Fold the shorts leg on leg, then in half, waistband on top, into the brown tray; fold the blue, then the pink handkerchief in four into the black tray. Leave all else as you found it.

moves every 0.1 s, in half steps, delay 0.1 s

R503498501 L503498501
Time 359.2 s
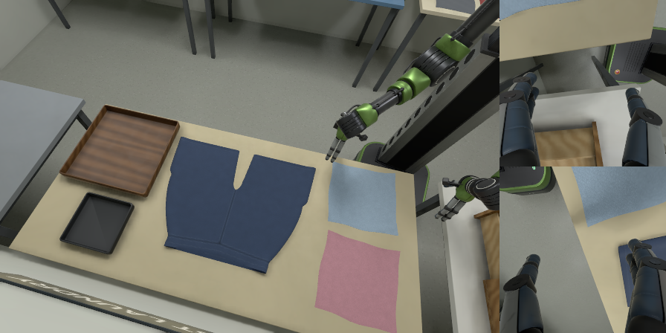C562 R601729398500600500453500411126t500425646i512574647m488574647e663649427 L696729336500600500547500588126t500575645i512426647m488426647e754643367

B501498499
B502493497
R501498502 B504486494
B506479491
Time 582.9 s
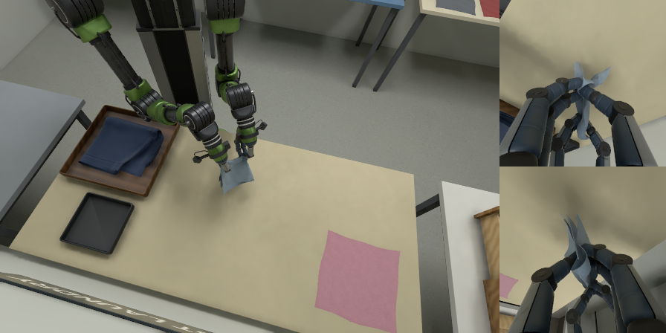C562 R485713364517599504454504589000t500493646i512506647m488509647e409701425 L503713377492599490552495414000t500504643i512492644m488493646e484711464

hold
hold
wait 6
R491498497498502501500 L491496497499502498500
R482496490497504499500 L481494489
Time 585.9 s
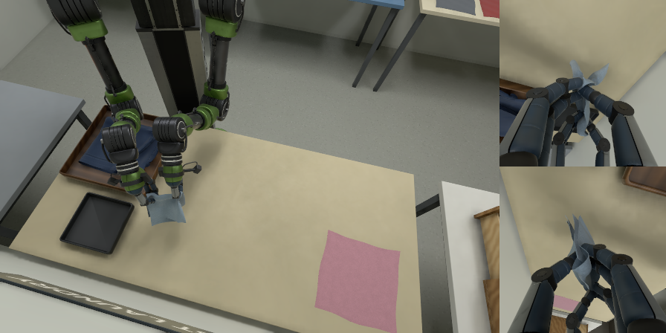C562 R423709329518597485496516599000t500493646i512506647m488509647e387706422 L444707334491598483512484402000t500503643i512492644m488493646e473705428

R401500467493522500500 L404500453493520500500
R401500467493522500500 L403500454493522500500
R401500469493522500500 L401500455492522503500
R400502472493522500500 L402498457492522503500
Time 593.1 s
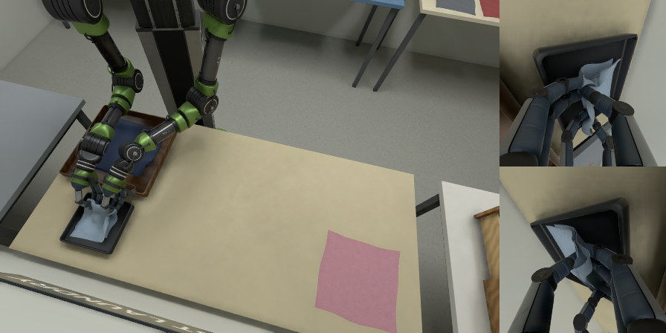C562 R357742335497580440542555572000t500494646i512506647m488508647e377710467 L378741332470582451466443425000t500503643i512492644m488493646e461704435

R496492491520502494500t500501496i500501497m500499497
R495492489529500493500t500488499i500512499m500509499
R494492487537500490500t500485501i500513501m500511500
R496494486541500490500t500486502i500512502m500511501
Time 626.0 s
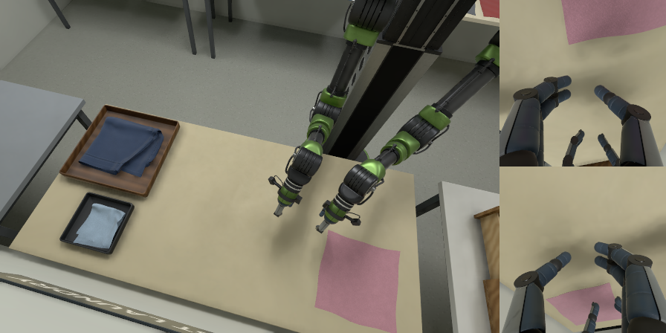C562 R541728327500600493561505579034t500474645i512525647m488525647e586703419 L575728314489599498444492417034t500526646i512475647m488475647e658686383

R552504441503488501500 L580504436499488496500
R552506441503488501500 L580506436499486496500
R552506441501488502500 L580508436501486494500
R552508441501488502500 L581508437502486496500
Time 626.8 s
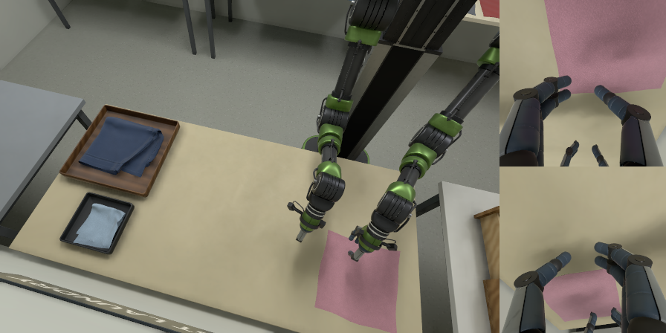C562 R558731308500600496550503587034t500474645i512525647m488525647e589697406 L601731293494600499456496410034t500526646i512475647m488475647e668687375

R552514441501488502500 L580514436501488497500
R552516441501488502500 L580516436501488494500
R552518441501488502500 L580518436501488494500
R552518441503488501500 L580520436501486494500
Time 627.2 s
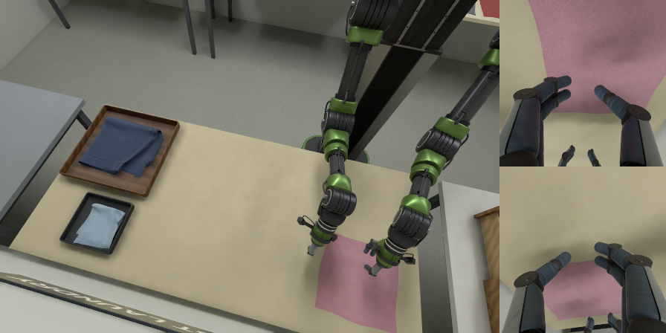C562 R566734298500600498544502590034t500474645i512525647m488525647e591693399 L614734282496600499463497407034t500526646i512475647m488475647e672685370

R550518441502488499500 L578520437501486497500
R547518445500488500500 L575518439501488497500
R544518450500488500500 L569518445501490497500
R539516458501490502500 L560516453501490497500
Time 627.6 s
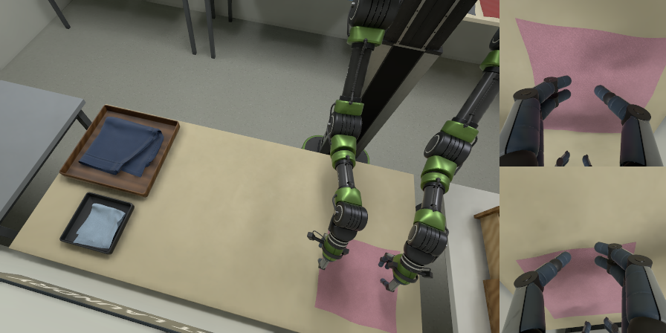C562 R574737288500600499538501593034t500474645i512525647m488525647e593686390 L626738271498600500469499405034t500526646i512475647m488475647e675682364

R532514465501492502500 L551514461499492498500
R527510472500494500500 L541510471499494498500
R520506480 L531506477499496498500
R512502490
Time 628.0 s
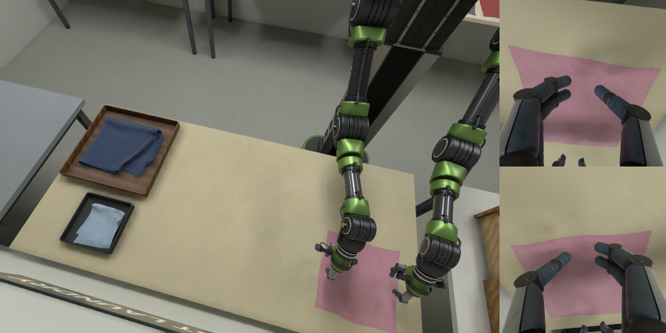C562 R580740281500600500533500594034t500474645i512525647m488525647e595680384 L635740264499600500474500403034t500526646i512475647m488475647e678678359

hold
hold
hold
L501498502
hold
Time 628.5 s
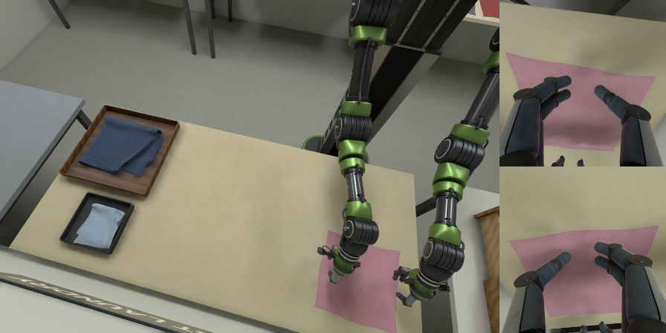C562 R581741279500600500532500595034t500474645i512525647m488525647e596678382 L637741262500600500475500403034t500526646i512475647m488475647e678677358

R499498503
hold
R498498504
hold
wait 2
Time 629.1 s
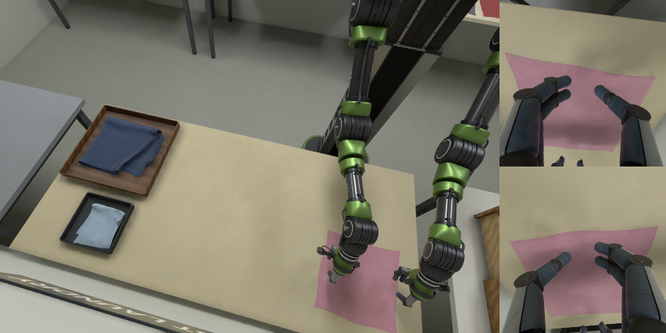C562 R581741279500600500532500595034t500474645i512525647m488525647e595678382 L637741262500600500475500403034t500526646i512475647m488475647e678677358

R499504503 L501504504
R499510503500498500500 L501510504
R498518504 L499518503
R498524504 L499524503
R498528504 L498526504
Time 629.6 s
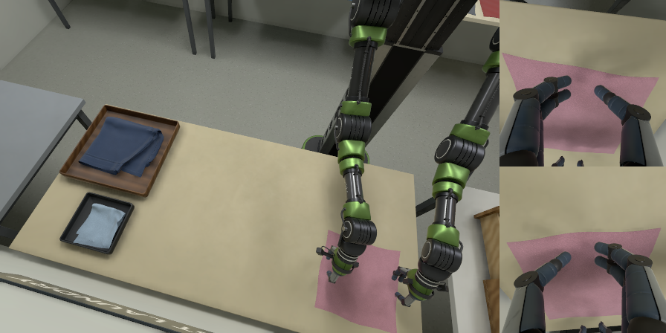C562 R581743279500600500531500595034t500474645i512525647m488525647e595678382 L637743262500600500475500403034t500526646i512475647m488475647e678677358

R497528502 L498528504
R497524502 L498524504
R497518502 L499520503
R498512504
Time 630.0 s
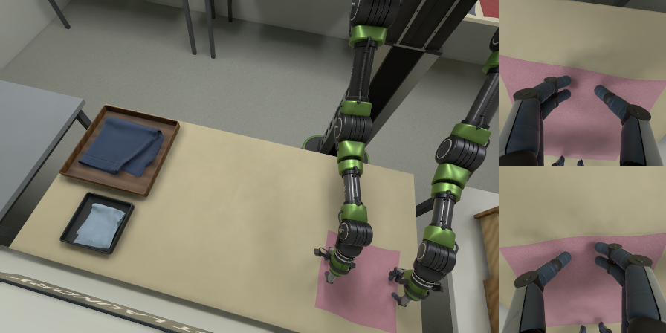C562 R580748279500600500531500595034t500474645i512525647m488525647e595677382 L637748262500600500475500403034t500526646i512475647m488475647e677675357

L501504504
hold
hold
hold
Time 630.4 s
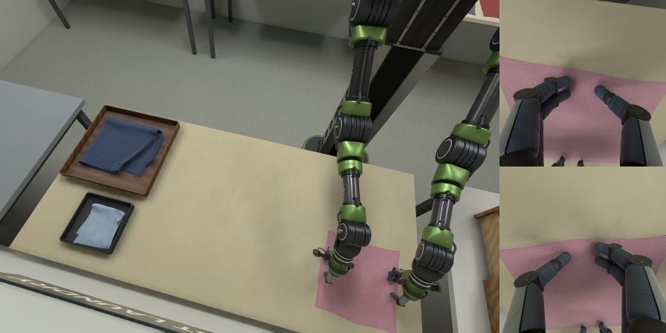C562 R580749279500600500531500595034t500474645i512525647m488525647e595677381 L636749262500600500475500403034t500526646i512475647m488475647e677675356

hold
L502498503500498500500
hold
R501502504 L501500502
R501504504 L501504502
R501506504 L502506503
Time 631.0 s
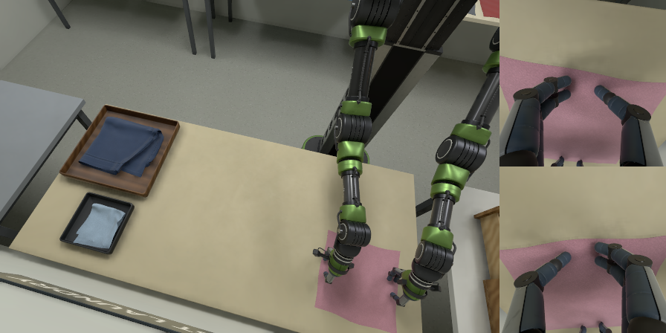C562 R580749280500600500531500595034t500474645i512525647m488525647e595677381 L636749262500600500476500403034t500526646i512475647m488475647e677675356

R501506502 L501508504
R501506502 L501506504
R502508503 L501506504
Ri500499500
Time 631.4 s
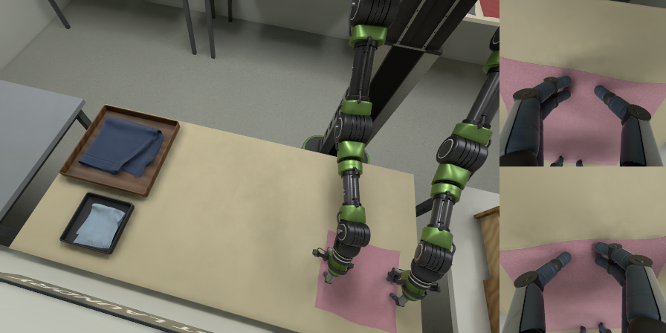C562 R580750279500600500531500595035t500474645i512526646m488525647e595676381 L636750262500600500476500403034t500526646i512475646m488475647e677674355

hold
hold
Rt500504500i500496500m500496500 Lt500495499i500503500m500504500
R501506502t500505500m500495500 Li500504500m500505500
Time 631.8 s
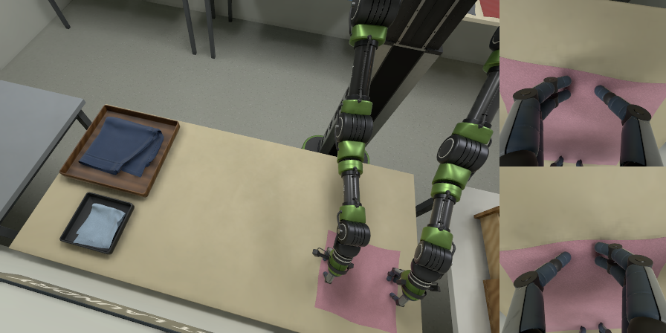C562 R580750280500600500531500595035t500474645i512525646m488525647e595675380 L636750262500600500476500403034t500526646i512475646m488475646e677673355

Lt500495500
R501504504t500505500i500496500m500495500 Lt500496500i500504500m500505500
R501504504t500505500i500496500m500495500 Lt500496500i500504500m500505500
Rt500505500i500496500m500495500 L502504503t500495500i500504500m500505500
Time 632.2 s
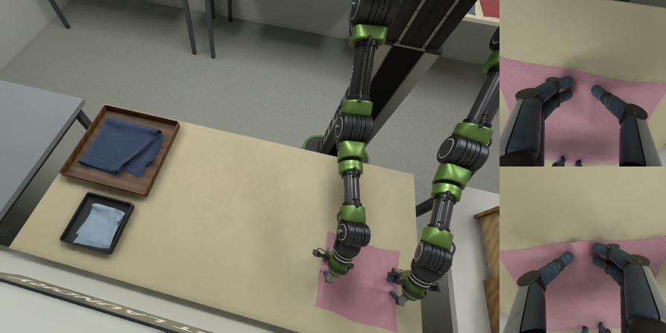C562 R580750279500600500531500595026t500478646i512522646m488521647e595675380 L636750262500600500476500403026t500521645i512478646m488478647e677673355

R501506504t500505500i500496500m500495500 Li500504500m500505500
Rt500505500i500496500m500494500 Lt500496500i500504500m500505500
Rt500505500i500496500 Lt500495500i500504500m500505500
Rt500506499i500496500m500499499 Lt500495500i500504500m500505500
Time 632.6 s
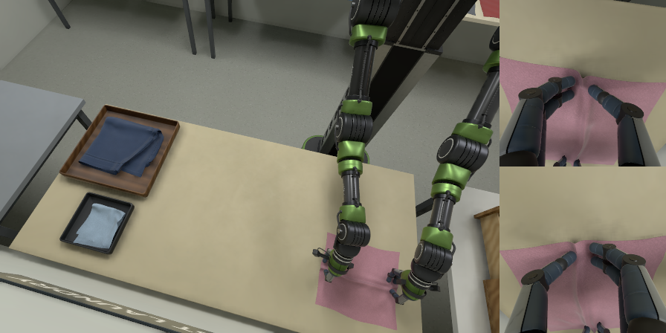C562 R580750279500600500531500595019t500483646i512517646m488518647e595676380 L636750262500600500476500403018t500516645i512481646m488481647e677673355

R499504503t500506499i500496500 Lt500495500i500504500m500505500
R501504504501500502500t500503499i500495500 Lt500495500i500505500m500506500
R501504504t500499500 L501506502t500495500
Rt500499500i500495500 Lt500495500i500505500m500506500
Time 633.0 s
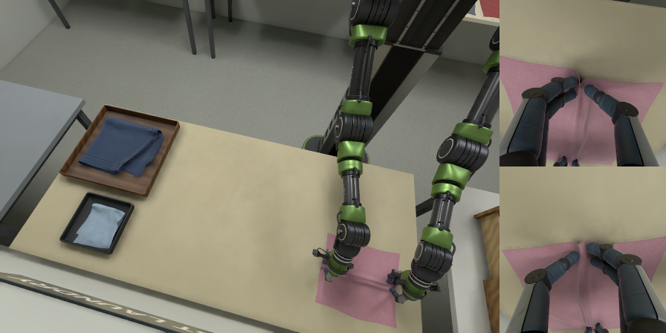C562 R580750279500600500531500595012t500487645i512514646m488518646e595676380 L636750262500600500476500403008t500510646i512485646m488485647e677673355

Ri500495500m500501500 Lt500495500i500505500m500501500
Ri500495500 L502504503t500495500i500505500
R501506502i500495500 Lt500494500i500505500
Rt500509496i500493497m500493498 L502506503t500494497i500505498m500507498
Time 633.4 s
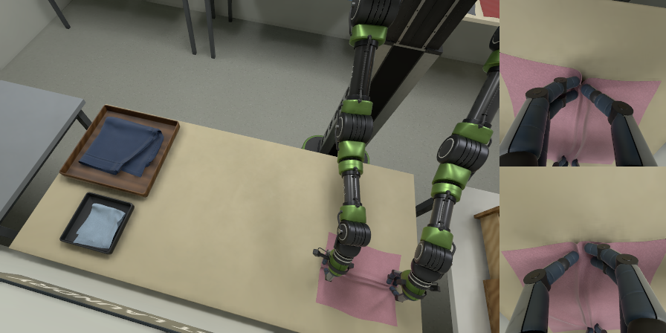C562 R580750280499600500531500595012t500486645i512511647m488519646e595675380 L636750262500600500476500403002t500506646i512488647m488486647e677673355

Rt500519491i500485493m500485495 Lt500483490i500513494m500516494
R499504503t500525485i500480489m500479491 L502506503t500475483i500521490m500523490
Rt500520489i500483491m500484493 Lt500474483i500523490m500522490
R499502503 Li500522490m500521490
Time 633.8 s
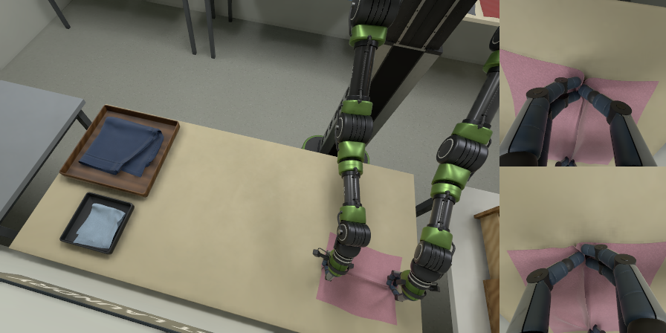C562 R580751280499600500531500595000t500494641i512506644m488510643e595675380 L636750262500600500476500403000t500502644i512489646m488491646e677673355

Rt500518490
R499504503
hold
R499506503 L502506503
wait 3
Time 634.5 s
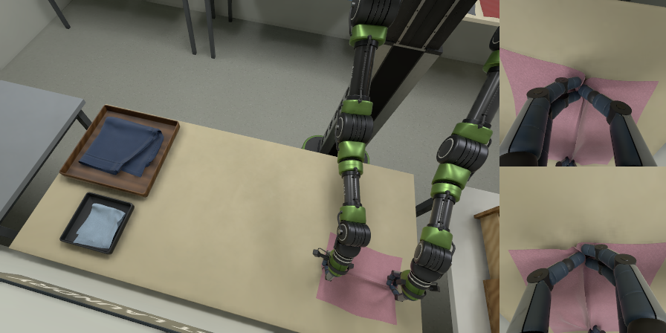C562 R580751279499600500531500595000t500494641i512506644m488510643e595675380 L636750262500600500476500403000t500502644i512490646m488491646e677673355

hold
R499502503 L502502503
R499498503 L502498503
R499490503 L502492503
R501482504 L502484503
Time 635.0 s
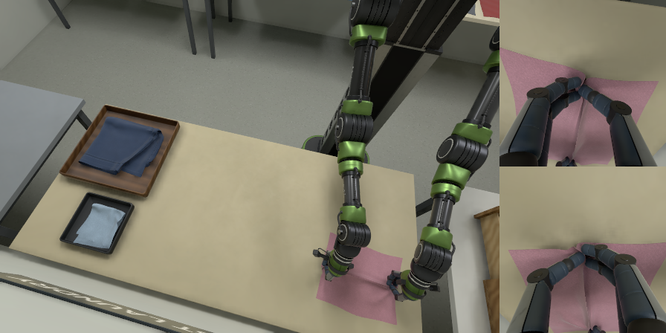C562 R580751279499600500531500595000t500494641i512506644m488510643e595675380 L636750262500600500476500403000t500502644i512490646m488491646e677673355

R501474504 L503476505t500476484
R500466507t500518490 L503468505
R500462507 L503462505
R499458506 L504458502
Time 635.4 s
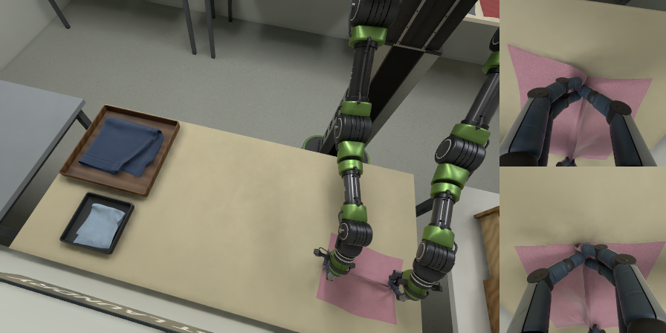C562 R580747280500600500531500595000t500495641i512506645m488509643e595677382 L636747262500600500476500403000t500501644i512490646m488492646e677676357

R499456503 L504456502
R499454503 L504456502
R499454503 L502454503
R499456503 L503456505
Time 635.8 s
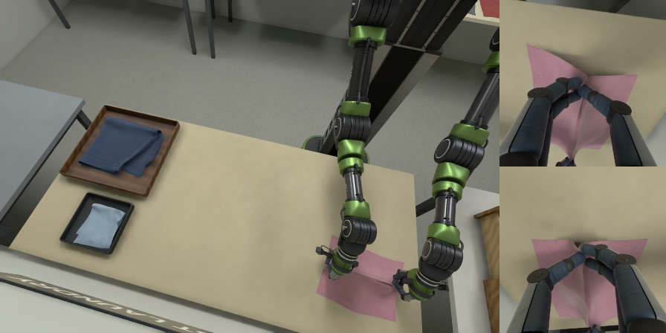C562 R580740280500600500531500595000t500495641i512506645m488509643e595679383 L636740262500600500476500403000t500501644i512490646m488492646e678677358

R499468503 L502466503
hold
R499492503
hold
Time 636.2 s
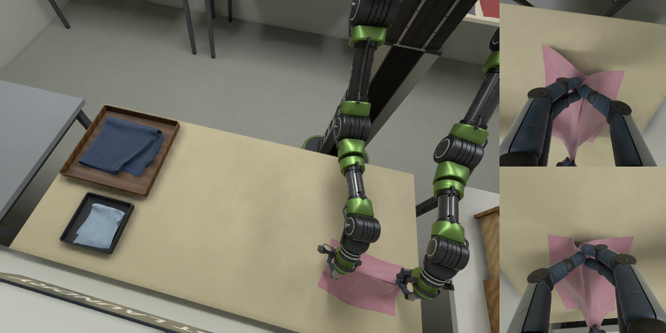C562 R580736280500600500531500595000t500495641i512506645m488509643e595679383 L637735262500600500476500403000t500501644i512490646m488492645e678678358

hold
hold
R499492506 L502492503
R499486506 L502486503
R501476504 L502478503
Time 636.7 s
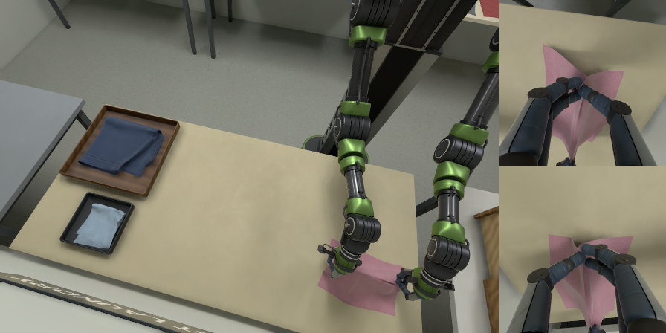C562 R580735280500600500531500595000t500495641i512506645m488509643e595679383 L636735262500600500476500403000t500501644i512490646m488492645e678678358

R499468503 L502470503
R499460503 L501460502
R499454503 L501454502
R499450503 L501450502
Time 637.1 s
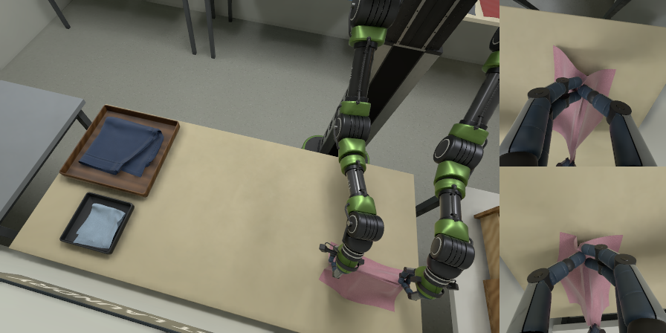C562 R580730280499600500531500595000t500495641i512506645m488509643e595679383 L637730263500600500476500403000t500501644i512490646m488492645e678678358

R501450504 L502450503
R501450504 L502448503
R501450504 L502448503
R501448502 L499448503
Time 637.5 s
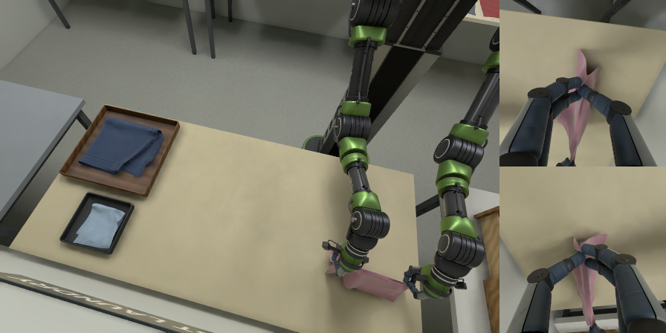C562 R580722280500600500531500595000t500495641i512506645m488509643e595678383 L637722263500600500476500403000t500501644i512490646m488492645e678677358

R501448502 L499448503
R501452502 L499452503
R501456504 L502458503
R501464504 L502466503
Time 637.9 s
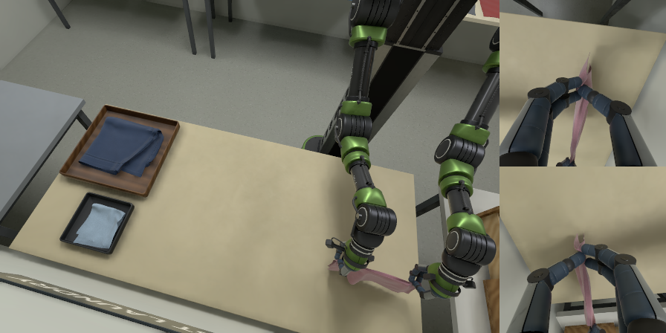C562 R580714280499600500531500595000t500495641i512506645m488509643e595677381 L636714263500600500476500403000t500501644i512490646m488492645e677676357

R499472503 L502474503
L501482502
hold
hold
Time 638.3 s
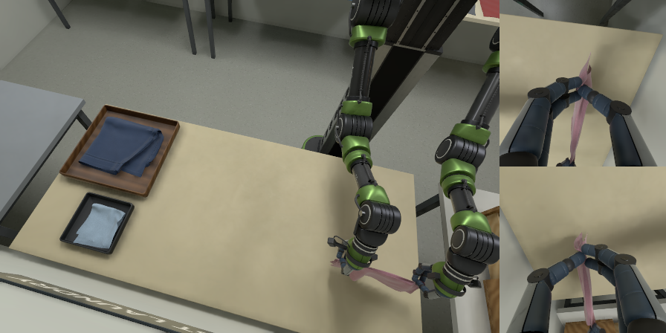C562 R580710280499600500531500595000t500495641i512506645m488509643e595676381 L636711263500600500476500403000t500501644i512490646m488492645e677675357

hold
hold
hold
hold
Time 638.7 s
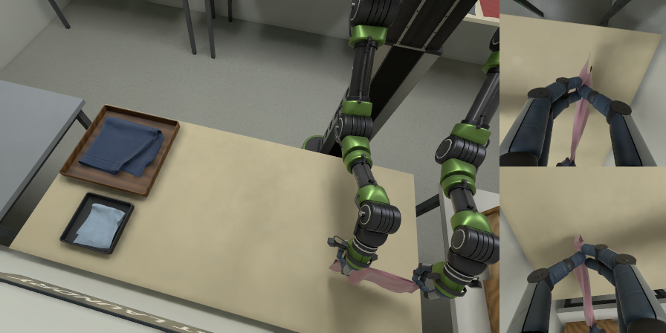C562 R580710280500600500531500595000t500495641i512506645m488509643e595676381 L636710263500600500476500403000t500501644i512490646m488492645e677675356

hold
hold
hold
hold
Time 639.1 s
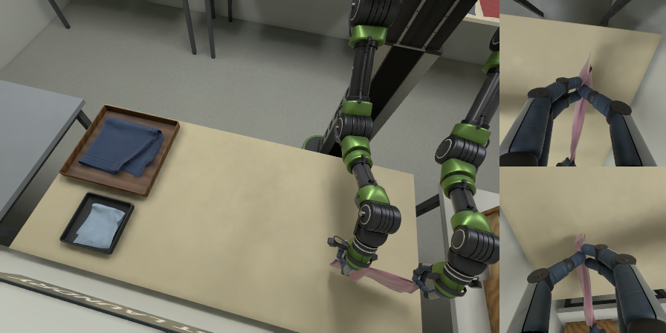C562 R580710280500600500531500595000t500495641i512506645m488509643e595676381 L636710263500600500476500403000t500501644i512491646m488492645e677675356

hold
hold
hold
hold
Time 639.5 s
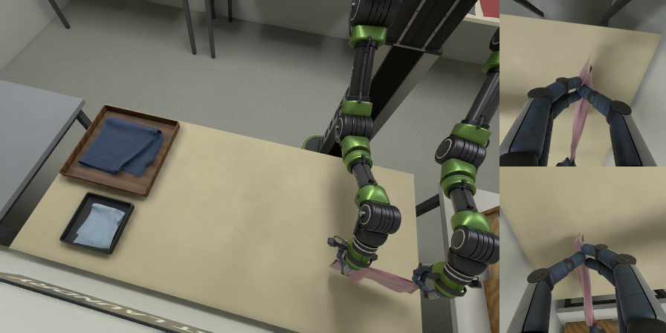C562 R580710280500600500531500595000t500495641i512506645m488509643e595676381 L636710263500600500476500403000t500501644i512491646m488492645e677675356

hold
hold
hold
hold
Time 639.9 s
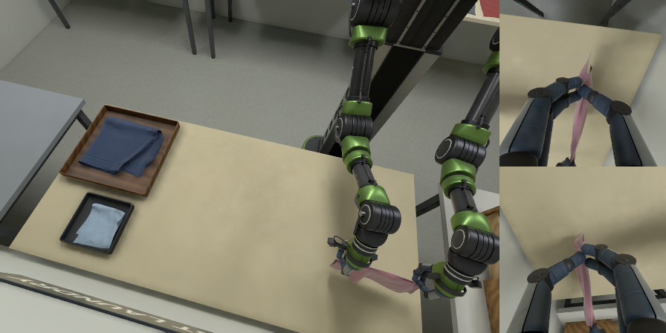C562 R580710280500600500531500595000t500495641i512506645m488509643e595676381 L636710263500600500476500403000t500501644i512491646m488492645e677675356

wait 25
B500495498
B499483492
B498468484
B497455477
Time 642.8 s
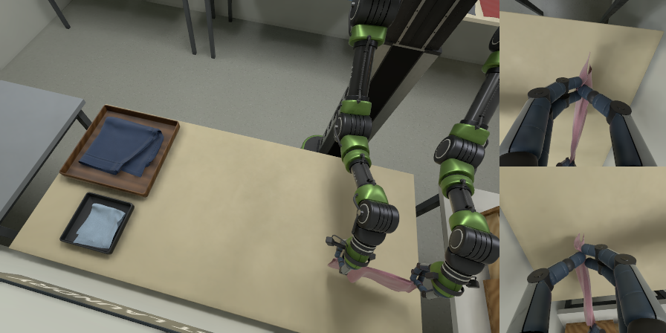C562 R577710281499600500532500595000t500495641i512506645m488509643e592676382 L633711264499600500475500403000t500501644i512491646m488492645e673675357

B496448474
B496447474
B496453477
B497466483
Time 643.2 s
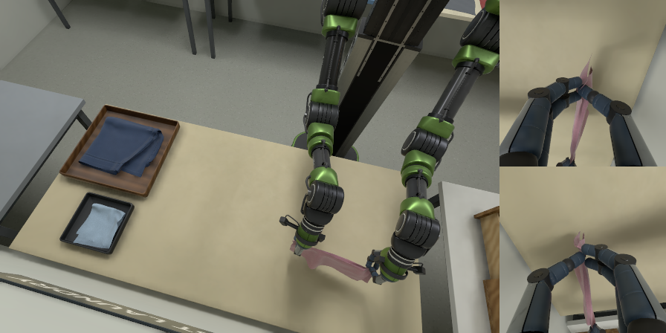C562 R543711296500600500539500592000t500495641i512506645m488509643e567676395 L597710274500600500468500405000t500501644i512491646m488492645e646675364

R513496498 B498482491
B500495493
B503501485
B505500471
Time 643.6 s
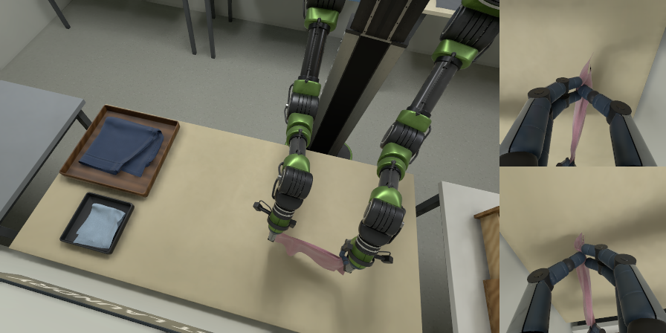C562 R529710304500600500542500591000t500495641i512506645m488509643e556676401 L582710280500600500464500407000t500501644i512491646m488492645e634675368

B507498458
B509496446
B510495436
B511494429
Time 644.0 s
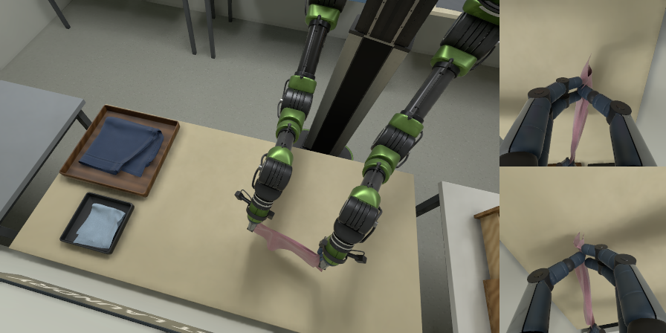C562 R509710314499600500552500585000t500495641i512506645m488509643e546676408 L560710284500600500454500411000t500501644i512491646m488492645e621675366

B511495426
B511496426
B511496429
B511496434
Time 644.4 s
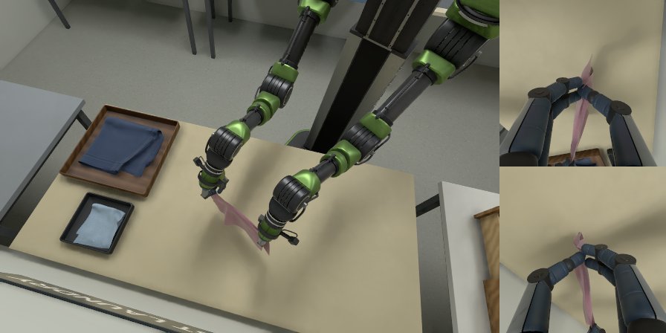C562 R474710341500600500570500572000t500495641i512506645m488509643e531676425 L517710301500600500436500423000t500501644i512491646m488492645e595675367

B509496442
B507497453
B505498467
B503499481
